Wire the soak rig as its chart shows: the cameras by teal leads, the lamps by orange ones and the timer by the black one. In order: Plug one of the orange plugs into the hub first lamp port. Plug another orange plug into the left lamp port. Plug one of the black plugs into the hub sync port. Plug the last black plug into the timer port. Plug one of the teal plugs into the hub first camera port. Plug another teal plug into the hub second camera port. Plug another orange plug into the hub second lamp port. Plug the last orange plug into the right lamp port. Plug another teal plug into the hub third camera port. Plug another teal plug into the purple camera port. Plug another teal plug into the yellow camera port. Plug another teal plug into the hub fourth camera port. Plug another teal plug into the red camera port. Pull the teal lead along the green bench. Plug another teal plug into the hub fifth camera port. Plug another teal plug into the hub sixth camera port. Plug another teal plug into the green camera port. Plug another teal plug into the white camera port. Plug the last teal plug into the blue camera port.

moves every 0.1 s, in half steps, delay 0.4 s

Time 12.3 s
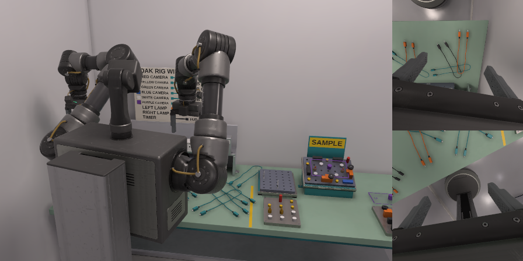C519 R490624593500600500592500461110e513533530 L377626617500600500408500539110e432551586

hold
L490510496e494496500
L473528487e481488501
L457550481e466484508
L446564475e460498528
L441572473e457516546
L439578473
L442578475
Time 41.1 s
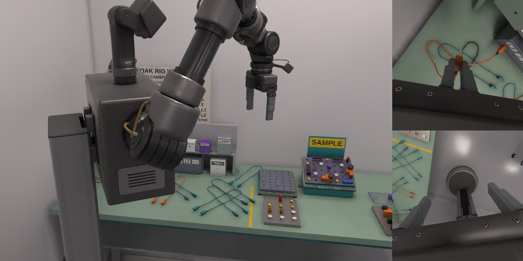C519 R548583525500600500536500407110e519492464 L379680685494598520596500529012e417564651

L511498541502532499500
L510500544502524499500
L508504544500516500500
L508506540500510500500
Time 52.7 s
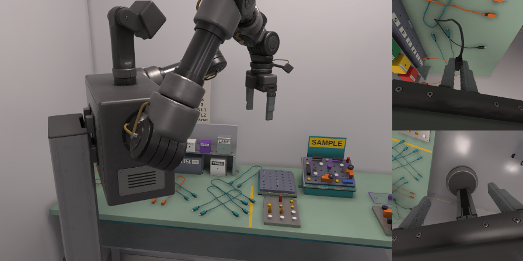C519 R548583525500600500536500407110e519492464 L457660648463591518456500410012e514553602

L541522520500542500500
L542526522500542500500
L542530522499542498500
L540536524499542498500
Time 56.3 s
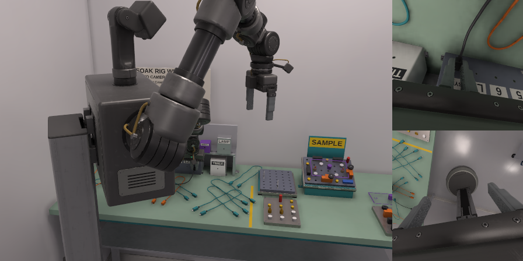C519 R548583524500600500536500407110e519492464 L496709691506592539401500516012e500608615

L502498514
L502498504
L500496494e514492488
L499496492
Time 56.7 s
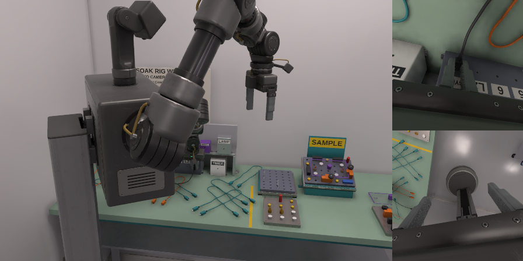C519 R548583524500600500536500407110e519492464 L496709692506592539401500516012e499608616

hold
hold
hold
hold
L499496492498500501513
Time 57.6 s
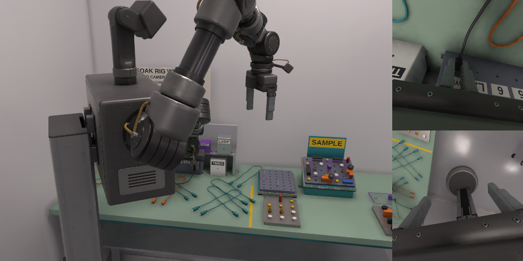C519 R548583525500600500536500407110e519492464 L496709692507591541401500516012e500607614

hold
L498492496
L498472484
L492456471498500501505
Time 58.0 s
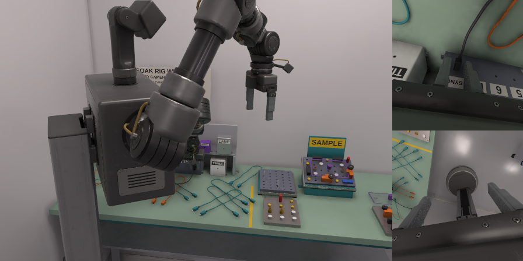C519 R548583524500600500536500407110e519492464 L496708691507591541401500516025e501607614

L485452463494500500500
L461460460486500502500e511460506
L437472457474502504500e489464531
L415482458464502507500e469472550
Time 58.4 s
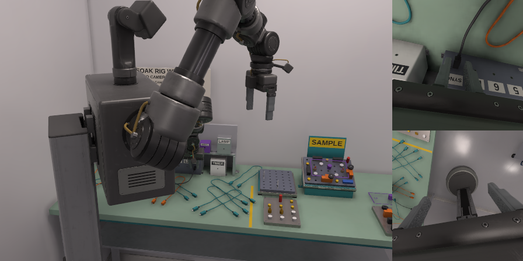C519 R548583525500600500536500407110e519492464 L495704688507591540401500516025e504603611

L405486455459502506500e457482557
L399492449457502507500e445490564
L398492447457502507500
L396496444457504507500
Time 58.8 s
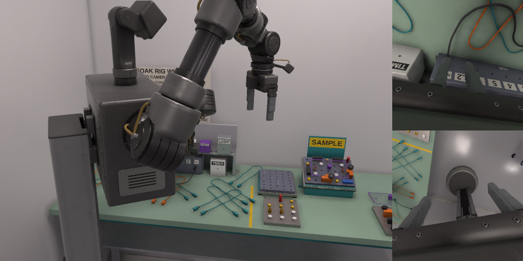C519 R548583525500600500536500407110e519492464 L485697680504596526401500517030e504596615

L394500443458504509500
L390504444458502509500e421516555
L391506446458502509500e415508555
L391508446457502507500e404502555
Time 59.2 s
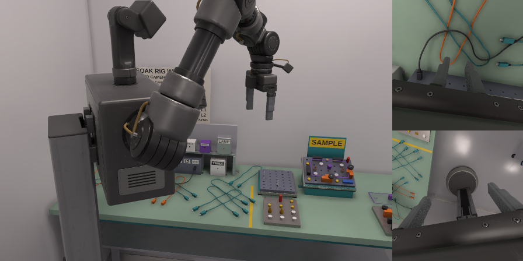C519 R548583525500600500536500407110e519492464 L465696670500600498402500519030e493596627

L394510444457502507500e399512549
L400514447460502508500e397528539
L403518450460502508500e390542527
L411518453462502507500e384536524
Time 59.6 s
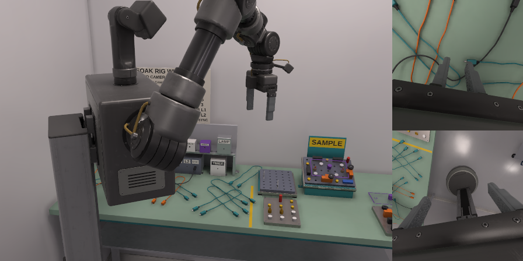C519 R548583525500600500536500407110e519492464 L443697659494595471402500520030e477598638

L421518461466502508500e387538515
L443512472476502506500e410540503
L470504486488502503500e451528497
hold
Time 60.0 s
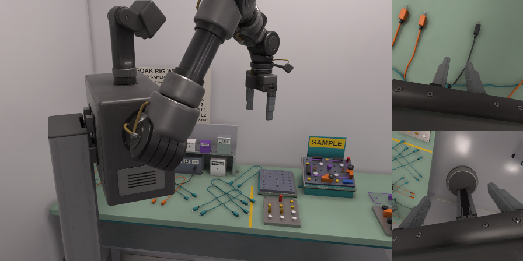C519 R548583525500600500536500407110e519492464 L424701649488583446402500522030e455605644

hold
hold
hold
hold
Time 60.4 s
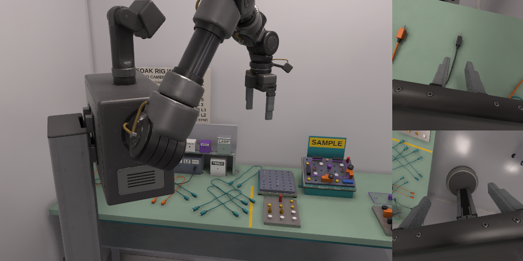C519 R548583525500600500536500407110e519492464 L416702646485577437403500523030e444610644

L493514479502502499493e530504494
L490526454502506499500e554514484
L488534440504510500500
L487534438504510500500
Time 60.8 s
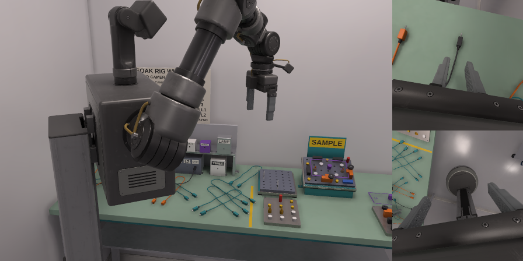C519 R548583525500600500536500407110e519492464 L416702646485577438403500523030e444610644

L488534444504508500500
L489530459502506499500
L491528473
L494526481
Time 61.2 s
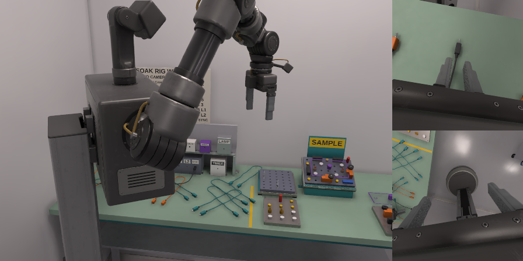C519 R548583525500600500536500407110e519492464 L414708635483578440404500528023e455615640

L496526486
L497524488
L499516492
hold
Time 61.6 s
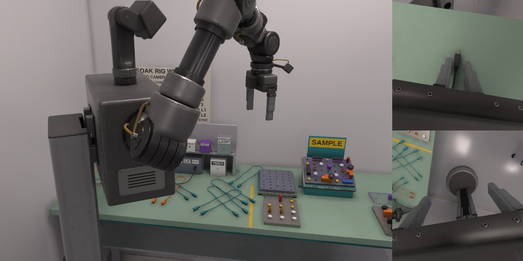C519 R548583525500600500536500407110e519492464 L412714629482579441405500530023e458620636

hold
L498500501500500500477
hold
hold
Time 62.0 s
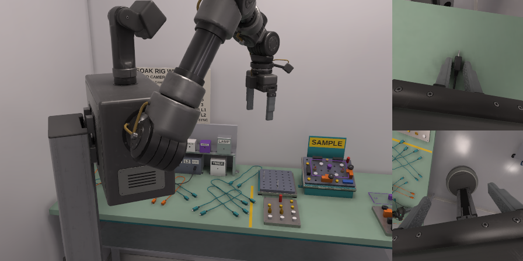C519 R548583525500600500536500407110e519492464 L412718627482579441405500530023e456623635

hold
hold
hold
L502470499500492500500
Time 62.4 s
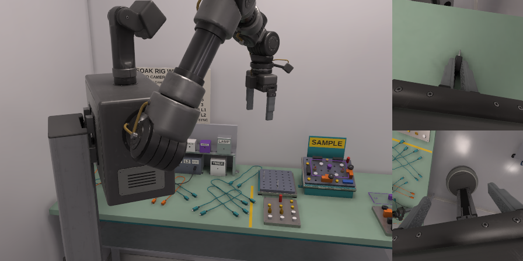C519 R548583525500600500536500407110e519492464 L412718627482579441405500530012e456623635

L504442500503482501500
L513430501504472500500
L525434503506466500500e510440528
L536450504510464498500e506434530
L544466506514462498500e511442521
L551478507515462500500e516454513
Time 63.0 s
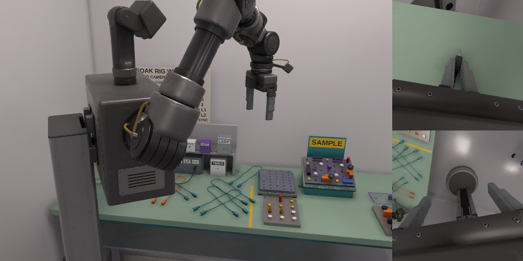C519 R548583525500600500536500407110e519492464 L412711628486580441403500523012e459617638

L551482509516462502500e519458509
L553484508516462502500
L552484506517462504500
L551484507517462504500
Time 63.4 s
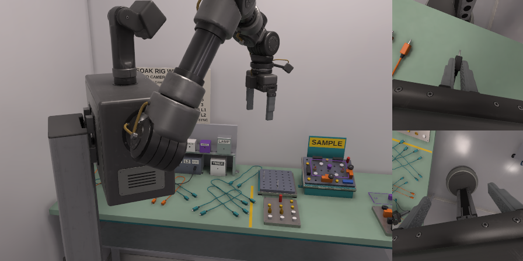C519 R548583525500600500536500407110e519492464 L420702628501584446400500497012e461605642

L551484509517462504500
L551484509516462506500
L551482509515462509500
L551482509515462509500
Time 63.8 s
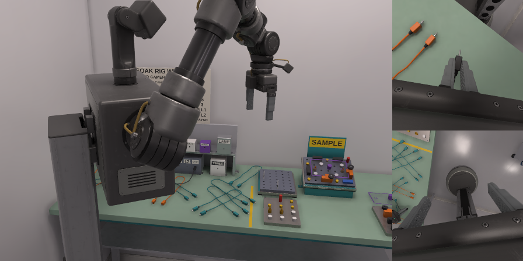C519 R548583525500600500536500407110e519492464 L430698630512590458404500471012e467597643

L553484508512462508500e554474478
L554486510512462508500
L552488511510462509500
L553488513508460510500
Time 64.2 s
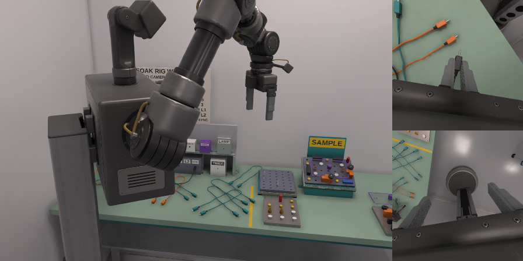C519 R548583525500600500536500407110e519492464 L441695632517594472415500447012e475590640

L551490513506460508500
L552492515505460507500
L552494515504460505500
L553496517504460505500e541484468
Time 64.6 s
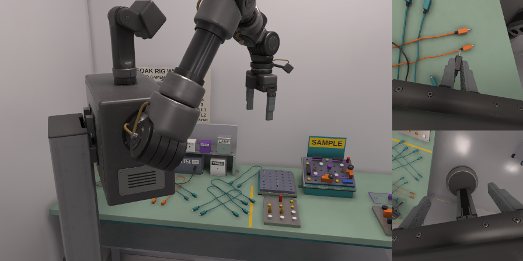C519 R548583525500600500536500407110e519492464 L451692634517597484432500426012e485585635

L553496519503458503500e548500458
L552498520501458502500e547508457
L552500520500458500500e537508463
L552502521499458498500e535510464
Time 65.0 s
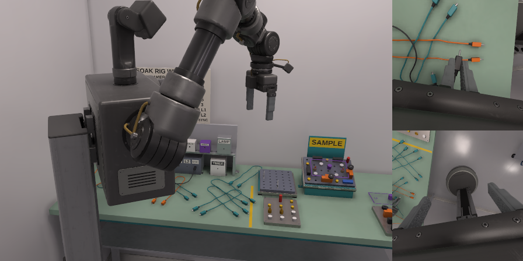C519 R548583525500600500536500407110e519492464 L462691637516598492456500410012e494580629

L550504522501460497500e526508470
L549504525500460496500e523508473
L549506525501458493500e520514474
L549508525501458493500e517510478
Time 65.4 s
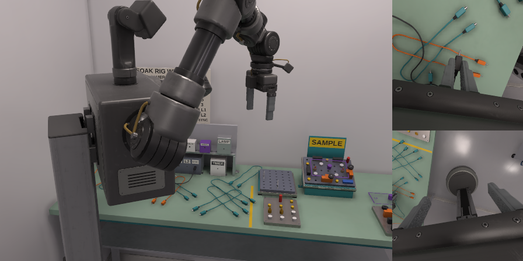C519 R548583525500600500536500407110e519492464 L472691641517599497483500401012e502582621

L549508525502460490500e518514475
L548508527504460490500e515520474
L546512526504460490500e514518477
L545512529505460487500e518522471
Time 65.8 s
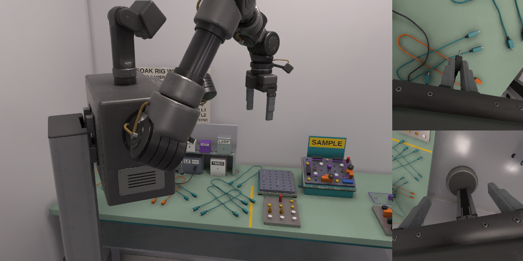C519 R548583525500600500536500407110e519492464 L482692646520598503512500401012e506584616

L545514529507460486500e517524469
L545514529507462486500e522532458
L545514529510462487500e521528457
L545514529511462489500e523532447
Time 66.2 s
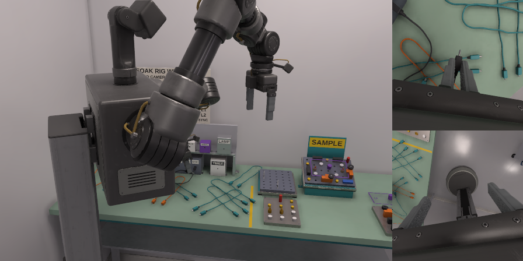C519 R548583525500600500536500407110e519492464 L492694651525596511539500408012e509588611

L543514530512460488500e521528448
L545514529512460488500e522530443
L543514530513462490500e519526447
L543514530514462492500e516530446
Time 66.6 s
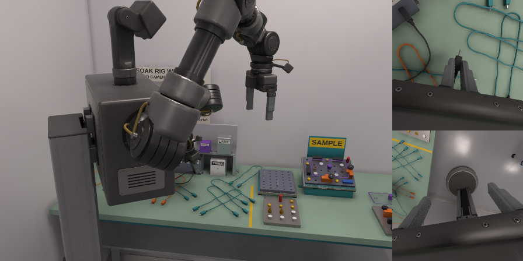C519 R548583525500600500536500407110e519492464 L501697657529593523562500421012e513594603

L544514532516460491500e513526449
L543516530516460491500e508532451
L541514531517462493500e503530462
L540516533516462496500e499526477
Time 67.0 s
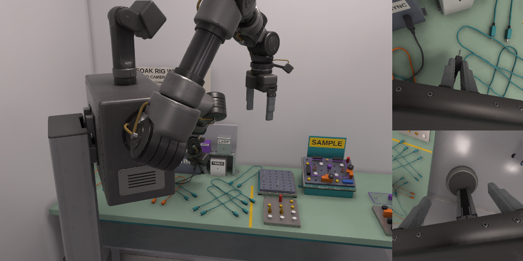C519 R548583525500600500536500407110e519492464 L510700663528588537580500440012e516599593

L539514536514464496500e494526490
L530514540512470497500e487530501
L517514541508480499500e483528516
L509514542504488500500e480522530
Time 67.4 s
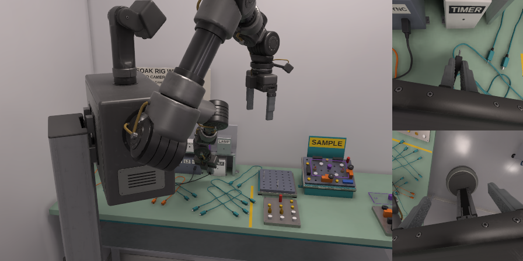C519 R548583525500600500536500407110e519492464 L519704669521583552593500463012e517605586

L505512539500492500500e479516537
L504506524
L502502510
hold
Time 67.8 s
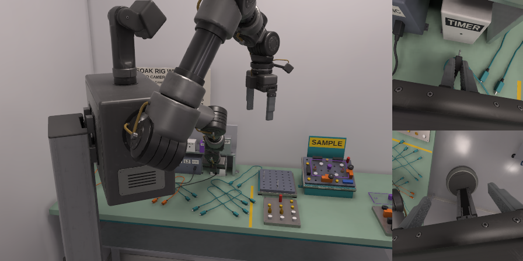C519 R548583525500600500536500407110e519492464 L524707677512579561598500481012e514610588

hold
hold
hold
hold
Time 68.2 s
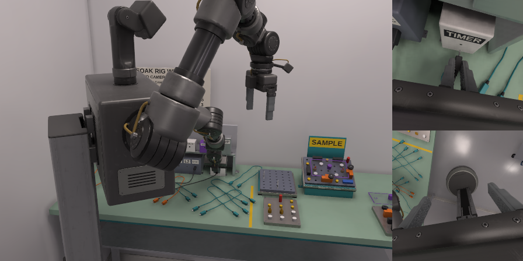C519 R548583525500600500536500407110e519492464 L525708681510579561599500484012e512611592

L500500506502498499500
L501500513
L502500514502500499500
L502500514
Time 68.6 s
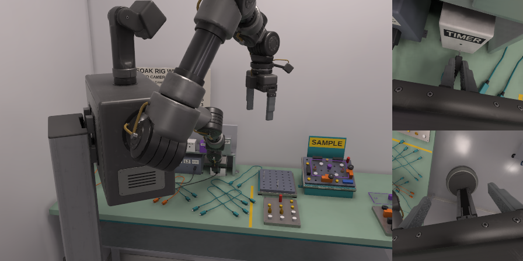C519 R548583525500600500536500407110e519492464 L525708681510579561599500484012e512611592

L502500516
L501500517
L503498518
L502500521
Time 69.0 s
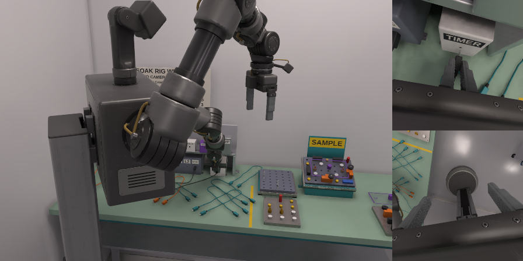C519 R548583525500600500536500407110e519492464 L525708683510578562599500484012e511612594

L504500524
L504500524
L504500524
hold
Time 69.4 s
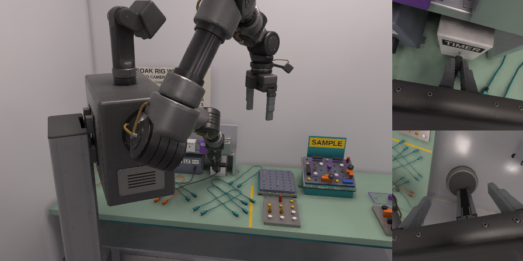C519 R548583524500600500536500407110e519492464 L525708686510578561599500484012e509613597

hold
L502500514
L500500504
L498498494
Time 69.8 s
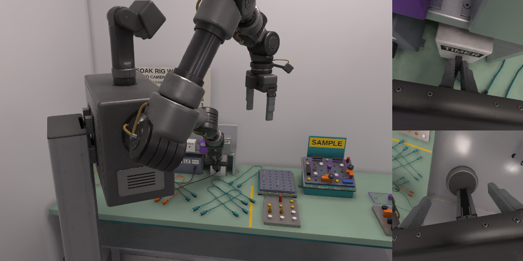C519 R548583524500600500536500407110e519492464 L526708687510579561599500484012e508613598

L499498492
hold
hold
L498498494498500501513
